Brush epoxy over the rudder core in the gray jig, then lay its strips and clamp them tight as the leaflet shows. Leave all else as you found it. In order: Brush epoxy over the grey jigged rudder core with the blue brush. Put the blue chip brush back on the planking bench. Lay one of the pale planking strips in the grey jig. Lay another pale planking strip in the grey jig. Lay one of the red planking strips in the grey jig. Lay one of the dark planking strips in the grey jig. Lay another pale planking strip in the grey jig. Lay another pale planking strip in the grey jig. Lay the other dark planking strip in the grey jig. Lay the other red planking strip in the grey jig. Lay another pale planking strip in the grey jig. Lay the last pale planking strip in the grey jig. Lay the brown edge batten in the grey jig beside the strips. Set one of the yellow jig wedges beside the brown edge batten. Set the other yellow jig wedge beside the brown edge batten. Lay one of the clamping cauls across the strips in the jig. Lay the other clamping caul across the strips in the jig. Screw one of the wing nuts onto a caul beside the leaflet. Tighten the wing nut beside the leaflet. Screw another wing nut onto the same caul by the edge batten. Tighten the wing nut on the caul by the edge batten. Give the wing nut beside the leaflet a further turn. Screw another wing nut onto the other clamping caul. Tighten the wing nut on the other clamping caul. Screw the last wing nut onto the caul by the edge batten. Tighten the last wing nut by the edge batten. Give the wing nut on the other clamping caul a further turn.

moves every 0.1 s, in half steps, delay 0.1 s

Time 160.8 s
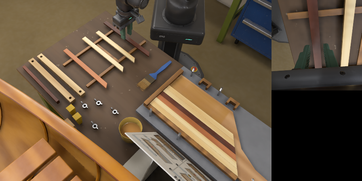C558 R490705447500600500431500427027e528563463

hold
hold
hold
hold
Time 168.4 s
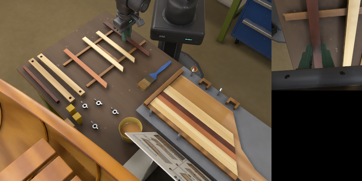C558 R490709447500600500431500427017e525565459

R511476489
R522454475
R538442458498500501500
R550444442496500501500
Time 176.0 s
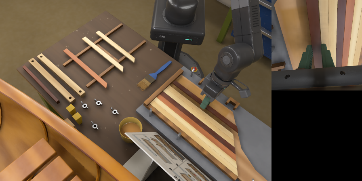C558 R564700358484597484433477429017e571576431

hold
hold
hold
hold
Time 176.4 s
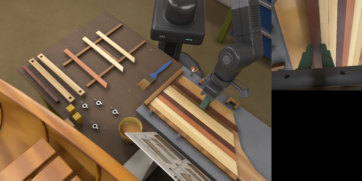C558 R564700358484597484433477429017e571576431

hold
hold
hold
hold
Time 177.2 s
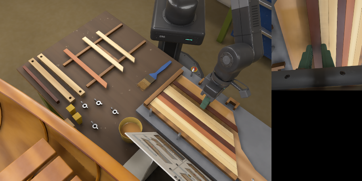C558 R564700358484597484433477429017e571576431

hold
hold
hold
hold
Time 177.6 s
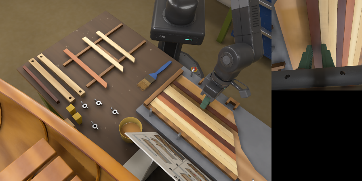C558 R564700358484597484433477429017e571576431

hold
R495510504
R491520507
R491516507
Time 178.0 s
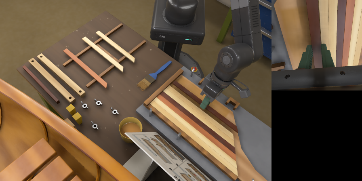C558 R563701358484597484433477429017e571576429

R493506506500500500515
R495502505500500500506
hold
hold
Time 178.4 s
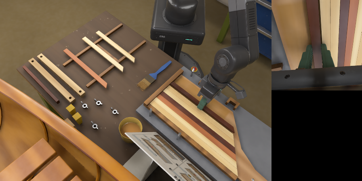C558 R562703359484597484433477429017e571577429

hold
hold
hold
hold
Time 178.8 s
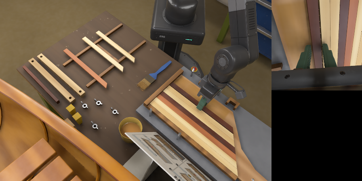C558 R562703359484597484433477429023e571577429

hold
R498500499
R495500497
R493500496
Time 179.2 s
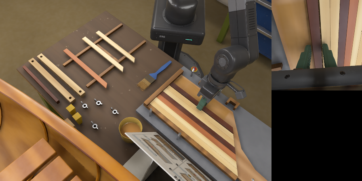C558 R562703358484597484433477429023e571577429

R493500496
R498500501
R504496507
R499482511
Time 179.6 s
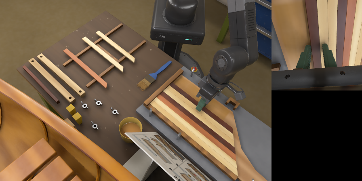C558 R561703358484597484433477429023e571577429

R493468512
R491468511
R492476508
hold
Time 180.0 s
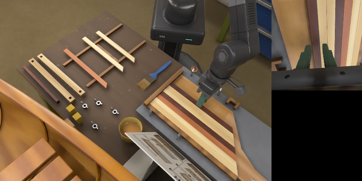C558 R560698360484597484433477429023e569573433

hold
hold
hold
hold
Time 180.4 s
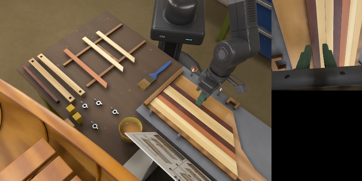C558 R560697360484597484433477429023e569573433

hold
hold
hold
hold
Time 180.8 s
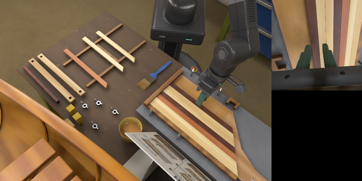C558 R560697360484597484433477429023e569573433

hold
hold
hold
hold
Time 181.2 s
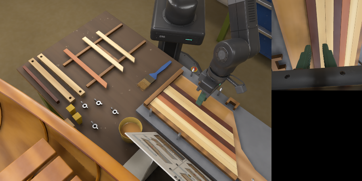C558 R560697360484597484433477429023e569573433

hold
hold
hold
hold
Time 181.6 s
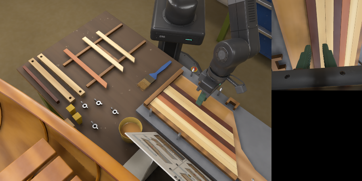C558 R560697360484597484433477429023e569573433

hold
hold
hold
hold
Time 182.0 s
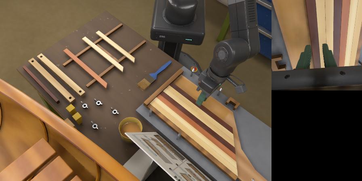C558 R560697360484597484433477429023e569573433

hold
hold
hold
hold
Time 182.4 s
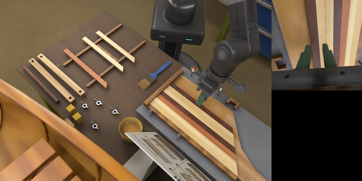C558 R560697360484597484433477429023e569573433

hold
hold
hold
hold
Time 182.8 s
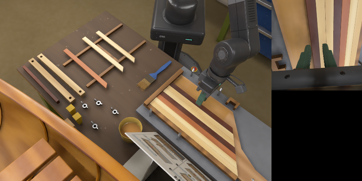C558 R560697360484597484433477429023e569573433

hold
hold
hold
hold
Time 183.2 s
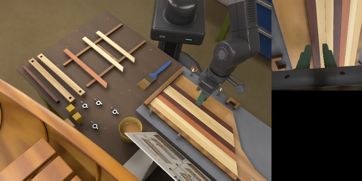C558 R560697360484597484433477429023e569573433

hold
hold
hold
hold
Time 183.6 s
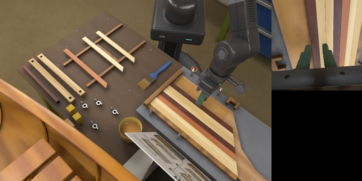C558 R560697360484597484433477429023e569573433

hold
hold
hold
hold
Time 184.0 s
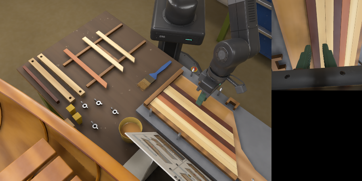C558 R560697360484597484433477429023e569573433

hold
hold
hold
hold
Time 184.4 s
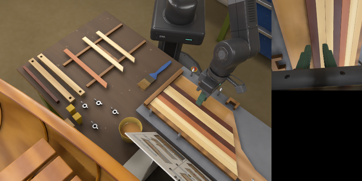C558 R560697360484597484433477429023e569573433

hold
hold
hold
hold
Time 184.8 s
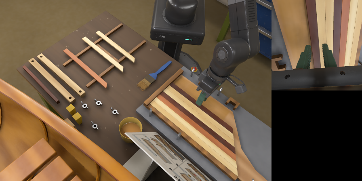C558 R560697360484597484433477429023e569573433

hold
hold
hold
hold
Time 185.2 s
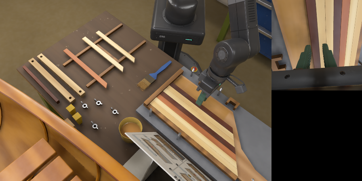C558 R560697360484597484433477429023e569573433

hold
hold
hold
hold
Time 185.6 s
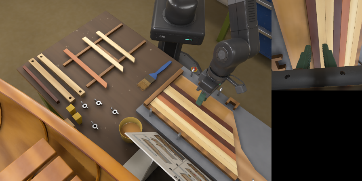C558 R560697360484597484433477429023e569573433

hold
hold
hold
hold
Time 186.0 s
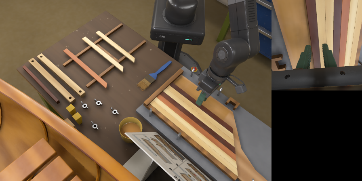C558 R560697360484597484433477429023e569573433

hold
hold
R474498511
R446498523499500498504
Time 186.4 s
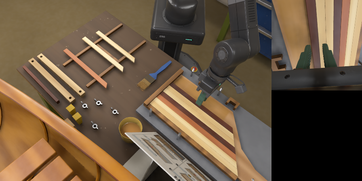C558 R560697360484597484433477429023e568573434

R424498534501500498500
R411498537503500497500
R403498540503500497500
R404498541505500496500
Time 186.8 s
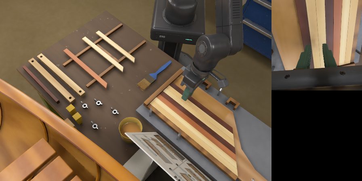C558 R542697367486598485433480429027e559570437

R404498541505500496500
R404500541505500496500
R404500541505502496500
R406498541505502496500
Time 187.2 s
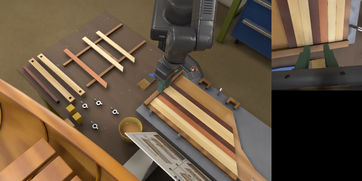C558 R521697376490599489432485428027e548569439

R406498541505500496500
R406500541505500496500
R406500541505500496500
R403500540505500496500
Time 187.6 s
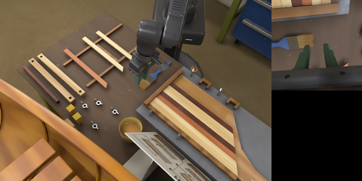C558 R500697384493599493431490428027e537570440

R403498540505500496500
R406498541505500496500
R407500540505500496500
R406502541505500496500
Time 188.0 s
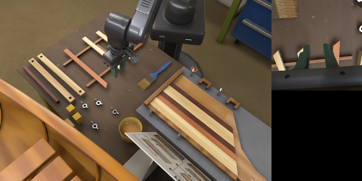C558 R479697393497600496431495427027e525573441

R406506541503500497500
R409514540503500497500
R418522535504500499500
R429528528502500499500
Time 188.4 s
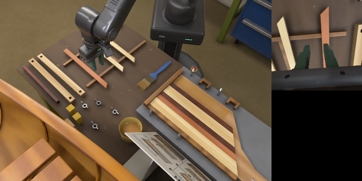C558 R458700401500600499431500427027e512578441

R452524520
R471516514
R490506507
hold
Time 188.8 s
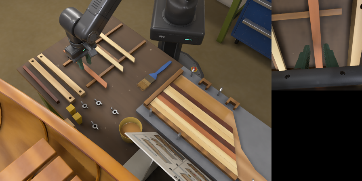C558 R449705405501600500431500427027e506582440

R501498502
hold
hold
hold
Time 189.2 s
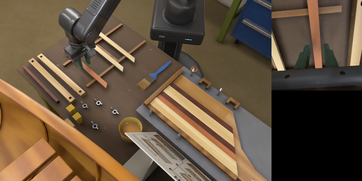C558 R448705405500600500431500427027e506582440

R504498501
R506498500
hold
hold
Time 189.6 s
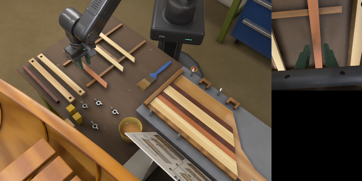C558 R449705405500600500431500427027e506581440

hold
hold
hold
hold
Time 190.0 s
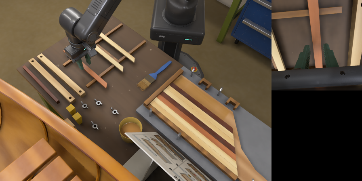C558 R449705405500600500431500427027e506581440

hold
hold
hold
hold
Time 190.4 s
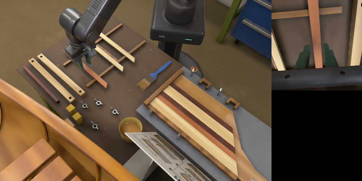C558 R449705405500600500431500427027e506581440

hold
hold
hold
hold
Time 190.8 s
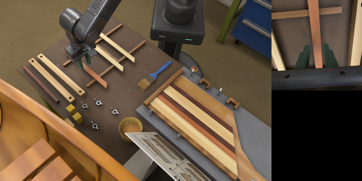C558 R449705405500600500431500427027e506581440

hold
hold
hold
hold
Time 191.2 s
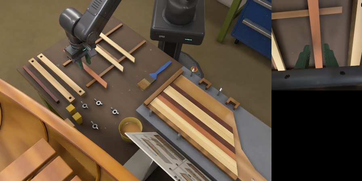C558 R449705405500600500431500427027e506581440

hold
hold
hold
hold
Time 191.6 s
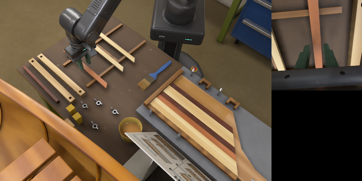C558 R449705405500600500431500427027e506581440

hold
hold
hold
hold
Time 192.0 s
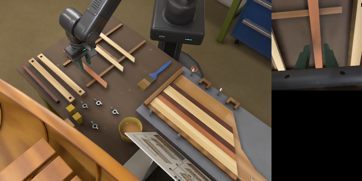C558 R449705405500600500431500427027e506581440

hold
hold
hold
hold
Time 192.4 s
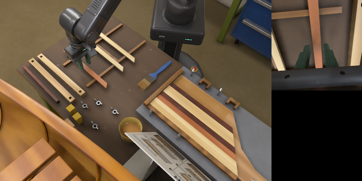C558 R449705405500600500431500427027e506581440

hold
hold
hold
hold
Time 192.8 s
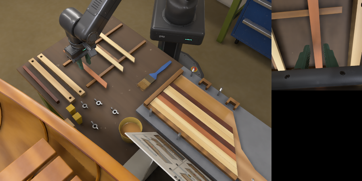C558 R449705405500600500431500427027e506581440

hold
hold
hold
hold
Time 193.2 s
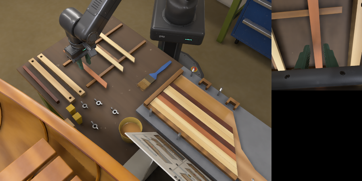C558 R449705405500600500431500427027e506581440

hold
hold
hold
hold
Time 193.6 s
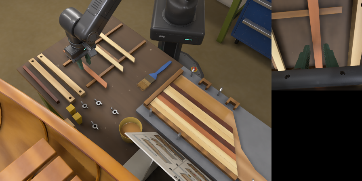C558 R449705405500600500431500427027e506581440

hold
hold
hold
hold
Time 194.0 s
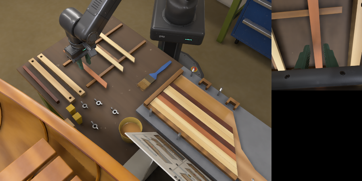C558 R449705405500600500431500427027e506581440

hold
hold
hold
hold
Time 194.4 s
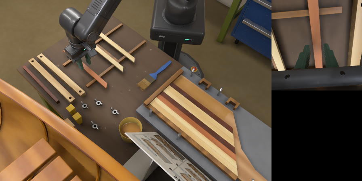C558 R449705405500600500431500427027e506581440

hold
hold
hold
hold
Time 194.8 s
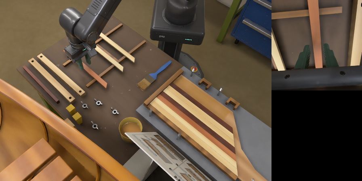C558 R449705405500600500431500427027e506581440

hold
hold
hold
hold
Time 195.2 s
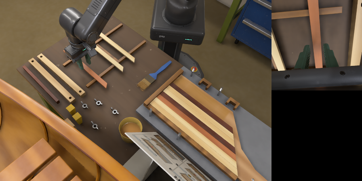C558 R449705405500600500431500427027e506581440

hold
R502506499
R502514499
R501516502
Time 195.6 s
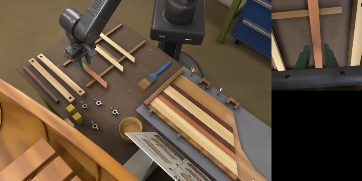C558 R449706405500600500431500427027e505582439

R501514502
hold
R502502501
R502498501501502502472
